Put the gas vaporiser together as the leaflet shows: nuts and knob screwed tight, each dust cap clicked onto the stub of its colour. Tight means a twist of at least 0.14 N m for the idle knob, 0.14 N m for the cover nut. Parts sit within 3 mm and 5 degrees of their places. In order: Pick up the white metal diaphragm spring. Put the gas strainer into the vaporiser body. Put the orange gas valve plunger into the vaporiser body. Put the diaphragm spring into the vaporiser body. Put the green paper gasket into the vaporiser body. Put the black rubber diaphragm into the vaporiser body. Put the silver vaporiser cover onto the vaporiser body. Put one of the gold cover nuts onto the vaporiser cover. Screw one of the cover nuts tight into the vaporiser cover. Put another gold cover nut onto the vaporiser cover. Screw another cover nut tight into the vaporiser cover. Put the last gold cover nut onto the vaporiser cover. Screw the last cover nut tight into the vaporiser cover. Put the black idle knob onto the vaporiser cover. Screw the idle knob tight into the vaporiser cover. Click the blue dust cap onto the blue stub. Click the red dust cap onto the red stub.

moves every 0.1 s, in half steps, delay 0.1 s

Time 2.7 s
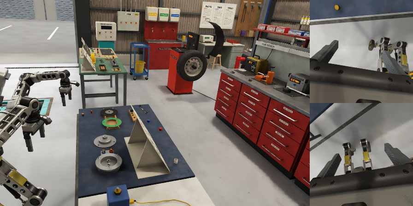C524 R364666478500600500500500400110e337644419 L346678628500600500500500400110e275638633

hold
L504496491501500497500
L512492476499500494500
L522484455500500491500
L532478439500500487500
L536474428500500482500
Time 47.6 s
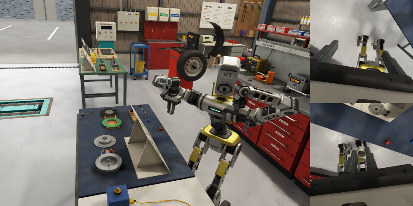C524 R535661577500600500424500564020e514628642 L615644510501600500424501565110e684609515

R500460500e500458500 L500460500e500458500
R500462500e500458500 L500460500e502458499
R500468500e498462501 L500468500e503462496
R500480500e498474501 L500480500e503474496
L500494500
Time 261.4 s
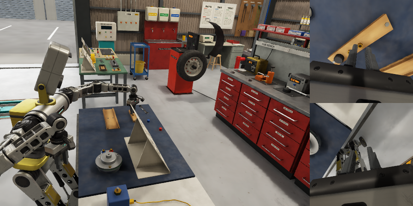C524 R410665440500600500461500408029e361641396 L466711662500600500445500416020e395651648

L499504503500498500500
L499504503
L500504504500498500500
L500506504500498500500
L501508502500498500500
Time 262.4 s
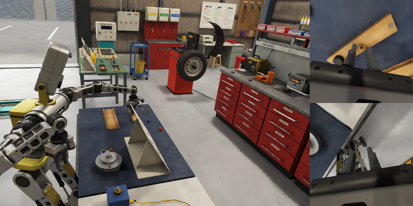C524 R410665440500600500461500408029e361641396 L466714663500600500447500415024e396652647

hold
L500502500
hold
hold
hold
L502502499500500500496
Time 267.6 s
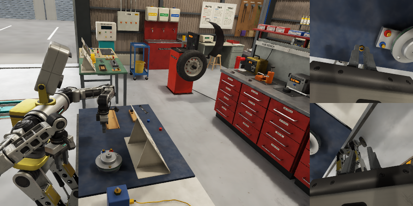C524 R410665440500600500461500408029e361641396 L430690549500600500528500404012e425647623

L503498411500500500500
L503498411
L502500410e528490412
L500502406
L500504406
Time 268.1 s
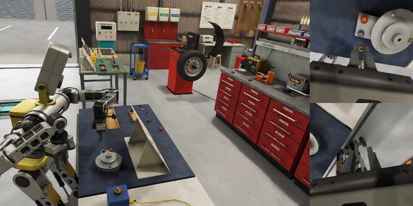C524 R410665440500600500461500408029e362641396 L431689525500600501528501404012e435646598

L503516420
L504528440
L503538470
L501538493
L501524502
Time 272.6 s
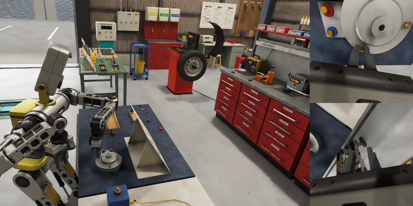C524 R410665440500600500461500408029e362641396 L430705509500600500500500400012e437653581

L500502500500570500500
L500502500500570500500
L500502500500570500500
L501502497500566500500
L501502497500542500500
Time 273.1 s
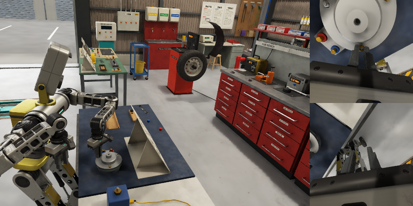C524 R410665440500600500461500408029e362641396 L431705510500600500440500420012e437653582

hold
hold
hold
L500500500500500500500
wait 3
L500500500500500500514
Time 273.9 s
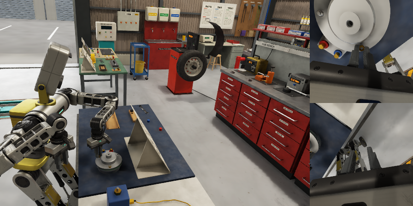C524 R410665440500600500461500408029e362641396 L431705510501600500430501429012e437652582

L500500500500500500506
hold
hold
L502500499500484500500
L501498497500448500500
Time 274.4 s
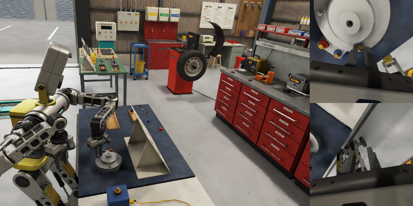C524 R410665440500600500461500408029e362641396 L431705510500600500431501428018e437652582

L501498497500420500500
L502498499500408500500
L502498499500406500500
L500498500500406500500e500502500
L500500500500420500500
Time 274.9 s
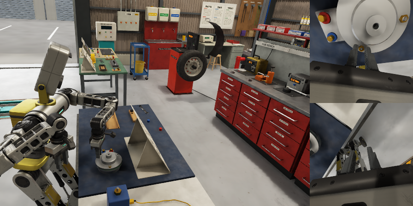C524 R410665440500600500461500408029e362641396 L431705509500600501500501400018e437654581

L501500502500456500500
hold
hold
L500500500500500500492
hold
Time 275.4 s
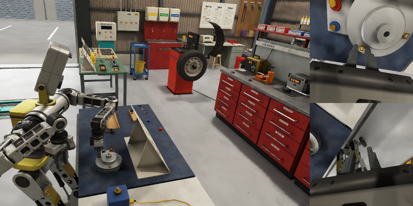C524 R410665440500600500461500408029e362641396 L431705510500600500528500404014e437654581

hold
hold
L498500501500516500497
L500502500500550500500
L500502500500580500500
L498502501500592500500
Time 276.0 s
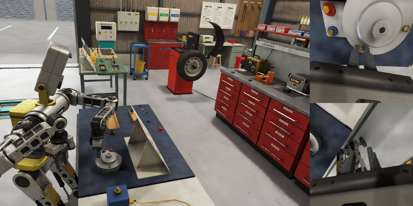C524 R410665440500600500461500408029e362641396 L431705509500600500504500400012e437654581

L498500501500594500500
L500500500500594500500e501488497
L500500500500580500506
L500500500500544500500
hold
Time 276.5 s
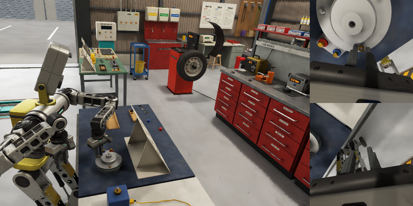C524 R410665440500600500461500408029e362641396 L431705509500600500432500427018e437652581

hold
L500500500500486500500
L499500498500450500500
L499500498500418500500
L500500500500408500500
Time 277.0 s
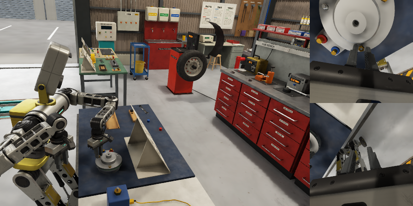C524 R410665440500600500461500408029e362641396 L431705509500600500450500413018e437653581

L500500500500406500500e500502500
L500498500500406500500
L500498500500420500500
L500500500500456500500
hold
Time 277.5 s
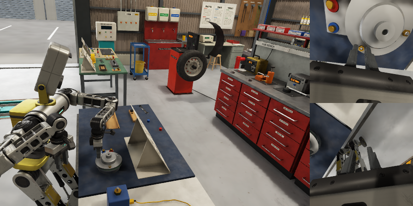C524 R410665440500600500461500408029e362641396 L431705509500600500526500403018e437654581

hold
L498500501500500500491
hold
hold
hold
L500500500500516500500
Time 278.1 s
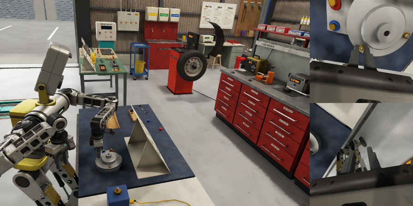C524 R410665440500600500461500408029e362641396 L431705509500600500528500404012e437655581

L500500500500550500500
L500502500500580500500
L500502500500592500500
L500500500501594502500
L500500500500594500500e501490502
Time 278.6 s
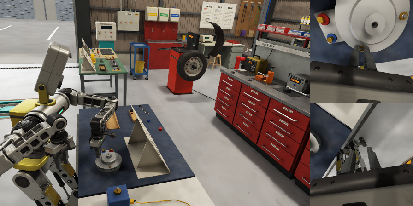C524 R410665440500600500461500408029e362641396 L431705509500600500478500402012e437654581

L500500500500580500506
L499500498500544500500
hold
hold
L501500502500486500500
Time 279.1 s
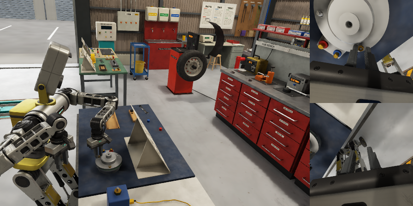C524 R410665440500600500461500408029e361641396 L431705509500600500431500428018e437653581

L500500500500450500500
L500500500500420500500
L500500500500408500500e500502500
L501500502500406500500
L501498502500406500500
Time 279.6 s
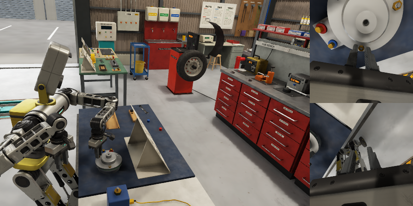C524 R410665440500600500461500408029e361641396 L431705509500600500474500404018e437654581

L500500500500420500500
L500500500500456500500
hold
hold
L500500500500500500491
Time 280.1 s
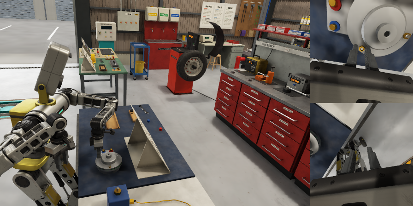C524 R410665440500600500461500408029e362641396 L431705510500600500528500404018e437655581

hold
hold
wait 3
L498500501500514500500
L500500500500550500500
L500500500500582500500
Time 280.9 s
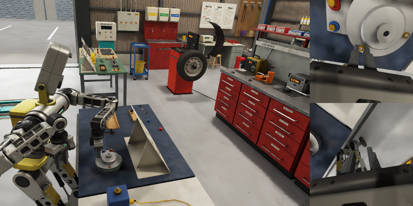C524 R410665440500600500461500408029e362641396 L431705509500600500524500403012e437655581

L500500500500592500500e502488499
L500500500500594500500
L500500500500594500500
L500502500500580500500
L500500500500544500500
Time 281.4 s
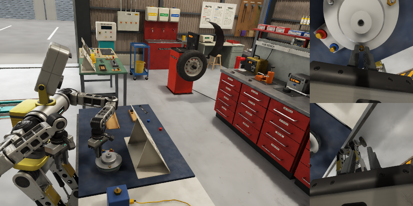C524 R410665440500600500461500408029e362641396 L431705510500600500446500416012e437653581

hold
hold
L500500500500500500506
hold
L500500500500496500500
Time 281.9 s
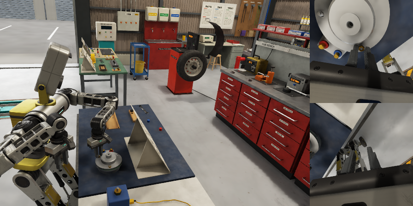C524 R410665440500600500461500408029e362641396 L431705510500600500430500428018e437653581

L500500500500468500500
L501500497500432500500
L499500498500412500500e500500500
L499500498500406500500
L500500500500406500500
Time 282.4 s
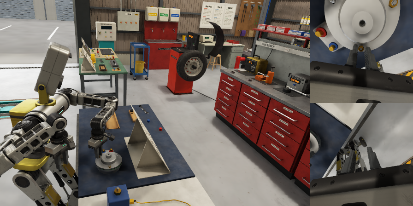C524 R410665440500600500461500408029e362641396 L431705509500600500465500406018e437653581

L500502500500408500500
L500502500500438500500
L500500500500474500500
hold
L500500500500500500491
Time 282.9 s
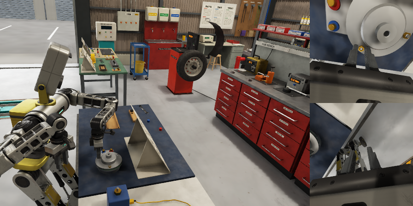C524 R410665440500600500461500408029e362641396 L431705509500600500528500404018e437655581

hold
hold
L500500500
L500500500500504500500
L500500500500532500500
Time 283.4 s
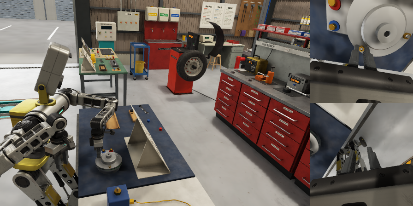C524 R410665440500600500461500408029e362641396 L431705509500600500528500404012e437655581

L500500500500568500500
L500500500500588500500
L499502498500594500500e502486499
L499502498500594500500
L499502498500592500506
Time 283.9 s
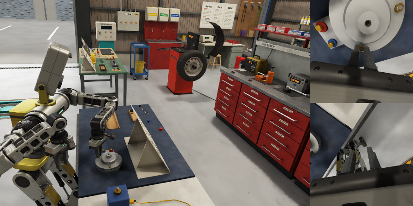C524 R410665440500600500461500408029e362641396 L431705509500600501461501408012e437653581

L499502498500562500500
hold
L500500500500474500500
L500498500500432500500
L500498500500410500500
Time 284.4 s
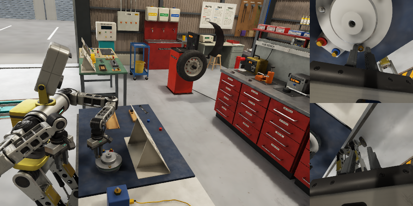C524 R410665440500600500461500408029e362641396 L431705509500600500443500418018e437653581

L500498500500406500500
L500500500500406500500e500500500
L500500500500408500500
L500500500500438500500
L500500500500474500500
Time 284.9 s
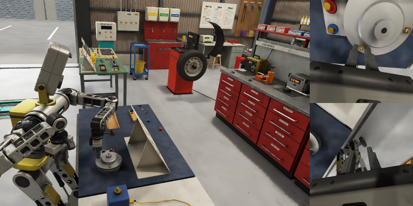C524 R410665440500600500461500408029e362641396 L431705509500600501523501403018e437654581

hold
L500500500500500500491
hold
hold
hold
